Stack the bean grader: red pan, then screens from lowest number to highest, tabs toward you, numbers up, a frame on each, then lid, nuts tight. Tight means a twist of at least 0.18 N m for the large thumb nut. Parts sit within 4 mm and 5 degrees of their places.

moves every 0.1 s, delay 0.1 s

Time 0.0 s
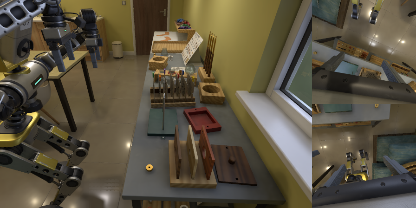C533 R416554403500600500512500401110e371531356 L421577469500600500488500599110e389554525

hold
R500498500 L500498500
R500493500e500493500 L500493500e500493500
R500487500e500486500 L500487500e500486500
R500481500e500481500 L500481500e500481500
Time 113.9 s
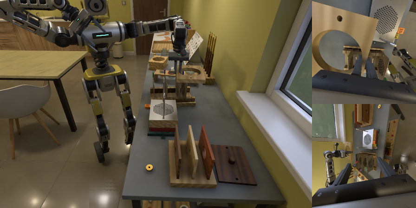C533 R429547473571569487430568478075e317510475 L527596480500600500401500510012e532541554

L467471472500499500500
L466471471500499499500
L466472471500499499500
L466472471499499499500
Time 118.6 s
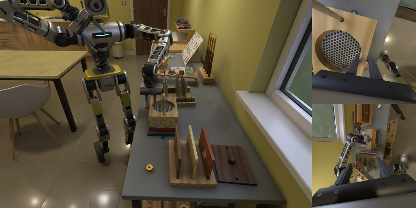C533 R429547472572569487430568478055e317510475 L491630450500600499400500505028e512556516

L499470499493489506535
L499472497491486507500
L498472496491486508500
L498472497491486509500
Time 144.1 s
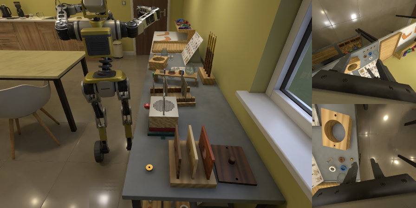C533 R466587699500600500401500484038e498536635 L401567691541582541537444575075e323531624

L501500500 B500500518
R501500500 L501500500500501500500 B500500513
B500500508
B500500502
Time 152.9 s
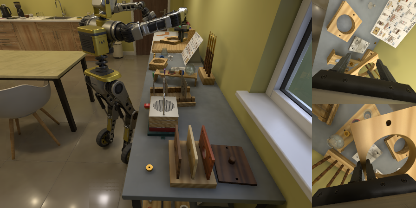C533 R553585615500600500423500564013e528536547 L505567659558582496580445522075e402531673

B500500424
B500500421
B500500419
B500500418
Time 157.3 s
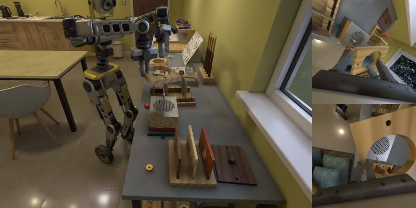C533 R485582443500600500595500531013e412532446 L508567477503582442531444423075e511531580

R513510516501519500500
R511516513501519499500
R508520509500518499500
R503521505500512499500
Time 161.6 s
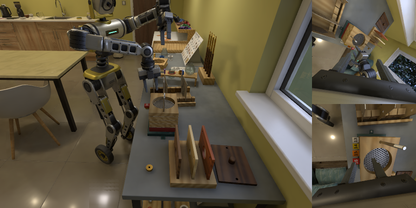C533 R492610458513599500597487521046e416542445 L511553488503582442531444423075e512526590

R501494529497483492500e494496498 L506476520
R501495529497483492500e496497499 L506476519
R501495529497483492500 L505476519
R501496528496483492500 L506476519
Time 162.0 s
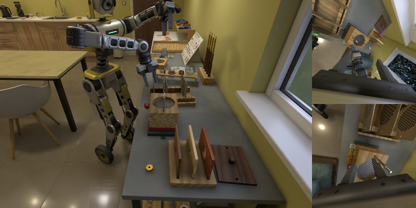C533 R492608471525597500586478546046e413539445 L514542497503582442531444423075e512522596

R502496528495483491500 L505477518500501500500
R502496529495484491500 L504478517
R502496530495484492500 L504481515
R502496530494484492500 L504483514
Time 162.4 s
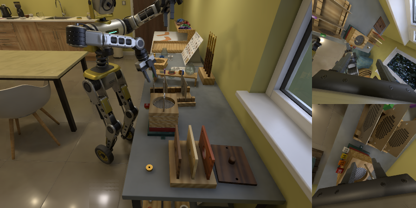C533 R493606484537593501568472568046e413538445 L516532505502581442530444423075e511519601

R502495529493484492500 L503487511
R501495528493484491500e508493506 L502490508
R501496528493485491500 L501494504
R501496529492485492500
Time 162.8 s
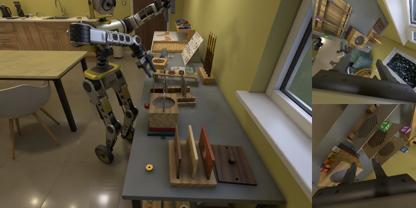C533 R494604496549587501546473585046e417536447 L517527509502581442530444423075e510518604

R502495530491485492500
R502495529491486491500
R501496529491486491500
R501497529490486491500
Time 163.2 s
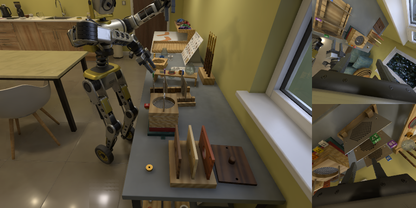C533 R495602509559581502523481595046e423535451 L517527509502582442530444423075e510517604

R501498529490486491500e520497516
R500501528490487492500e520499516
R500508522491490493500e519504515
R501515515493492494500
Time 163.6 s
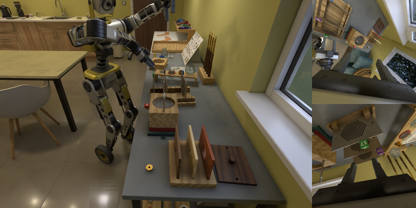C533 R495602521568573503502495600046e431534457 L517527509502582442530444423075e510517604

R501511508496495497500
R500504503 L500500500
hold
hold
R498513499
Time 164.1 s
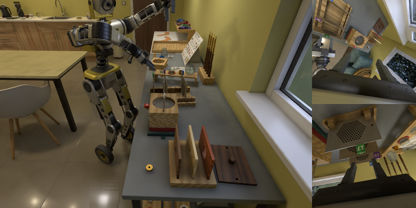C533 R496605524571571503496500600046e436537460 L517527509502582442530444423075e510518604

R497525498500500499500
R498526499e505520500
R500520500e504514500
R500515500e503511501
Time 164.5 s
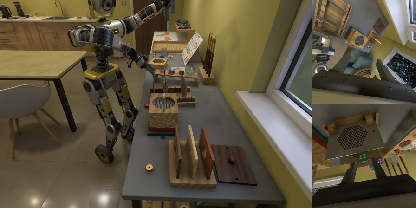C533 R495613524571570503496500600046e437544460 L517527509502582442530444423075e510518604

R500511500e502507500
R500506500
hold
hold
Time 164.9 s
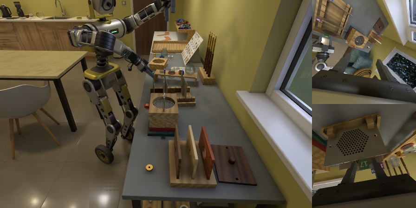C533 R495618524571570503496500600046e438547460 L517527509502582442530444423075e510517604

R500500500500500500460
R500500500500500500460
R500500500500500500463
hold
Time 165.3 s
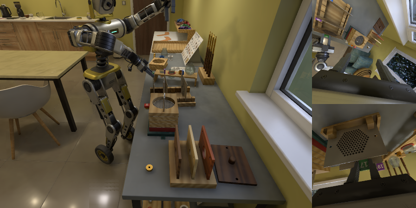C533 R495618524571570503496500600026e438547460 L517527509502582442530444423075e510517604

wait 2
R500496500
R501492500
R501488500
R501486500
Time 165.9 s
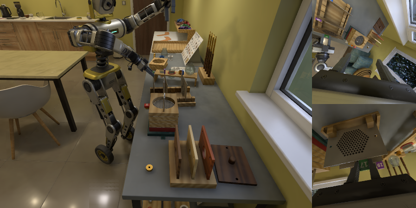C533 R495616524571570503496500600026e438546460 L517527509502582442530444423075e510517604

R500481500
R500476500e495480500
R499471500e493475500
R498470500e491476499
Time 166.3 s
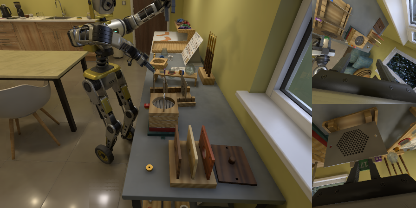C533 R495607524571570503496500600026e436540460 L517527509502582442530444423075e510518604

R499480500e494486499
Re498495500
hold
hold
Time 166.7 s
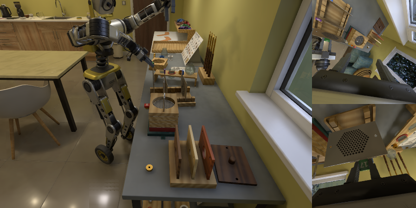C533 R495601524571570503496500600026e434534460 L517527509502582442530444423075e510518604

R500486500494495499500
R500472500488489499500
R500467500486487500500e487464506
R500468499486487500500e485465507
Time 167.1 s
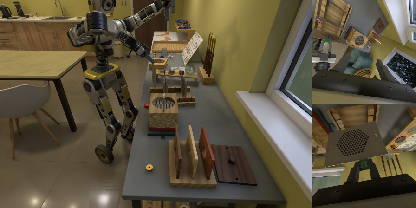C533 R495593524571570502486511598026e432528461 L517527509502582442530444423075e510518604

R501467500486487499500e484468507
R501466500486487499500e482471507
R501466500486487499500e481473507
R501466499486486499500e480476506
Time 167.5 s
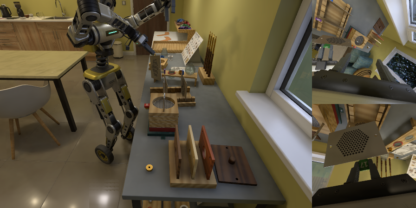C533 R495579524571570502467531589026e425514464 L517527509502582442530444423075e510518604

R500467496486486499500e479480503
R499468493486487499500
R499470488486487499500
R498472483486487500500
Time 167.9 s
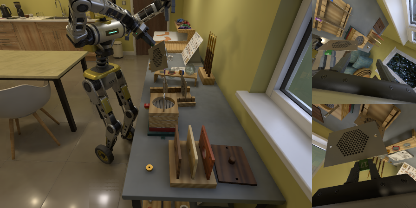C533 R495565522571570501451549572026e416505465 L517527509502582442530444423075e510517604

R498476478486487500500
R498480474485487499500
R498486471485487499500
R497491469485487500500
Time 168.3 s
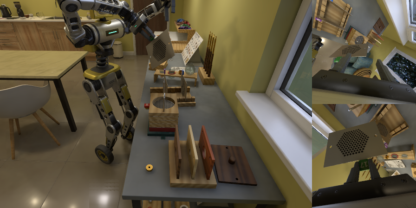C533 R494555512572570501439562550026e406504461 L517527509502582442530444423075e510518604

R497495468486487500500e479510485
R497497467486487500500
R496499467485487500500
R496500467485487500500
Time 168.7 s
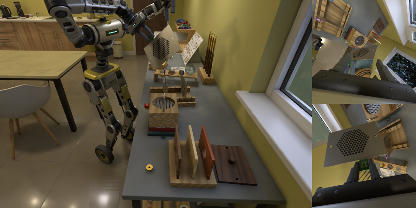C533 R492553498571570500432569523026e397509454 L517527509502582442530444423075e510518604

R497500467486487500500
R497500467486487500500
R496500467485487500500
R496500467485487500500e483513492
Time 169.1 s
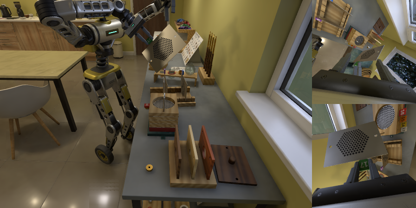C533 R490553483571570499430571494026e390516448 L517527509502582442530444423075e510518604

R497500467485487500500e484512493
R498500467485486500500e486512494
R497500467486487500500e487513494
R497501468486487500500e489512495
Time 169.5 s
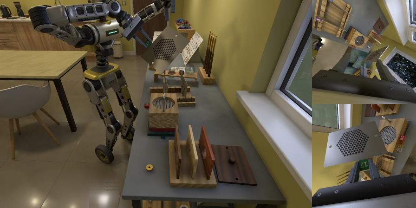C533 R489554469571571499434566465026e383522445 L517527509502582442530444423075e510518604

R497502468485487500500e490512495
R497505468485487499500e491512496
R497509469486487499500
R497514472486487500500
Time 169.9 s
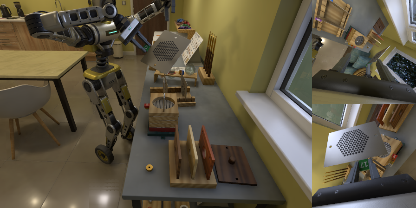C533 R487555455571570498443556440026e379528443 L517527509502582442530444423075e510517604

R497520476485487500500
R498524479485487500500
R498527485486487500500
R499530490486487500500
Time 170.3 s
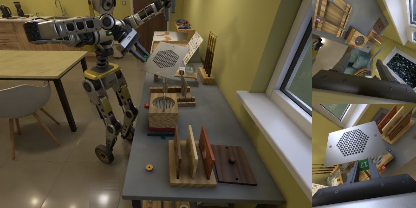C533 R486565445571570497457540419026e376534441 L517527509502582442530444423075e510517604

R499531495486487500500
R500532498486487501500
R500532499486487501500e501505499
R500532500486487500500
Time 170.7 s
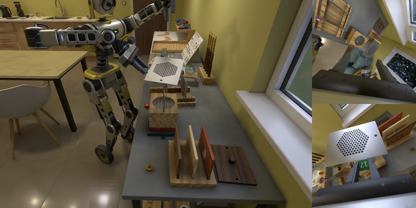C533 R486579443571571497474521406026e375539440 L517527509502582442530444423075e510517604

R500531500486487500500
R500532500487488500500
R500528500491492500500
R499522500
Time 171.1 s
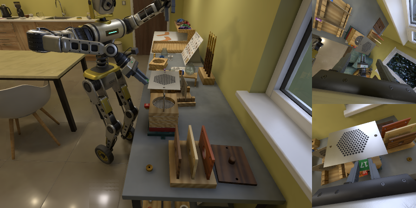C533 R486593443571570496492502400026e376542440 L517527509502582442530444423075e510517604

R499512500499499500500
R500504501
hold
hold
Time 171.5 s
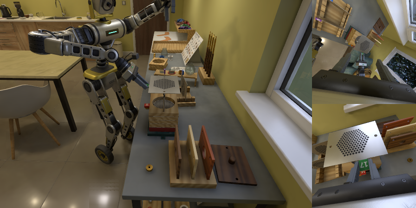C533 R486597443571571496494500400026e377543439 L517527509502582442530444423075e510517604

R500501500501500499500
R500503499
R500504499
R500504500
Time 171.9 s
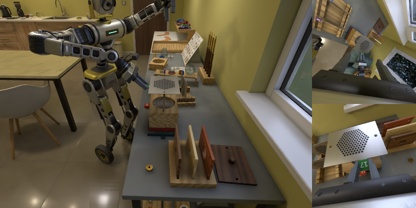C533 R486598443571570496494500400026e377544439 L517527509502582442530444423075e510517604

R500505501
R500505500
R500504500
R499502500
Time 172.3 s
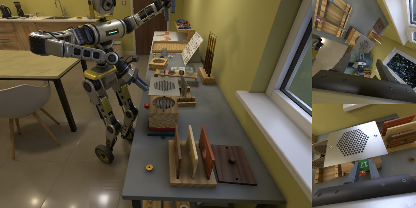C533 R486600443571570496494500400026e377544439 L517527509502582442530444423075e510518604

R499501500
hold
R500500500
hold
R500502500
R500516500
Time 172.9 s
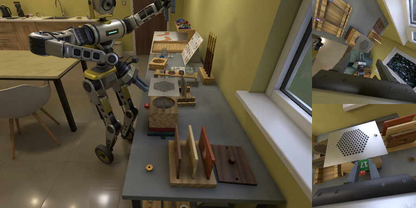C533 R486601443571570496494500400026e377545439 L517527509502582442530444423075e510518604

R500532500e509505499
R500540500e510510498
R500540500e510514498
R500533501
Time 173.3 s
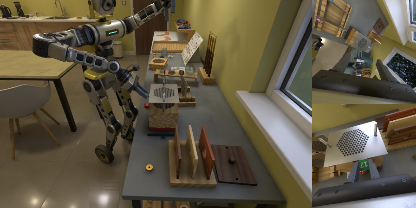C533 R486613443571570496494500400026e380547438 L517527509502582442530444423075e510517604

R500524501
R500515500
R499511500500500500515
R500505500500500500509
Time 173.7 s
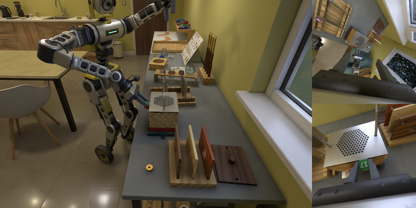C533 R486624443571570496494501400026e383552438 L517527509502582442530444423075e510517604

hold
hold
hold
hold
R488489500
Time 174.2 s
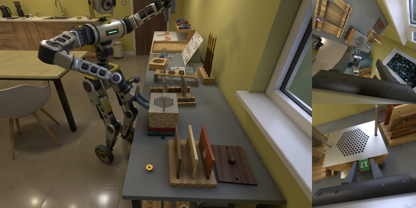C533 R486626443571570496494501400035e384553438 L517527509502582442530444423075e510517604

R478478499500500501503
R482476496503503506500
R492479494506506512500
R497480492507507515500e505490500
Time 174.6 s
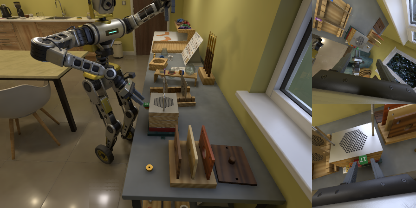C533 R480618442569573496492502400038e376549439 L517527509502582442530444423075e510517604

R496480490506507515500e507492500
R494481490506508515500e512487501
R495480489506509515500
R495481488505509515500
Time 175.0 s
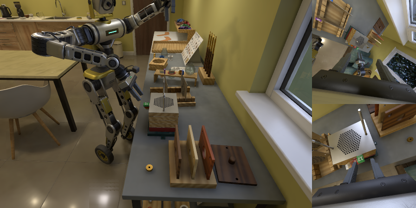C533 R478610438551586497480509402038e380544439 L517527509502582442530444423075e510517604

R495481487504509515500
R494482487504509515500
R494481487503509515500
R494481486502509515500
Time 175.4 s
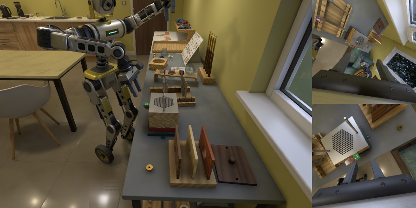C533 R475602433530595499465510407038e387538440 L517527509502582442530444423075e510518604

R495481485502510515500
R495485485502510515500
R494489486501509514500
R496495491500505509500
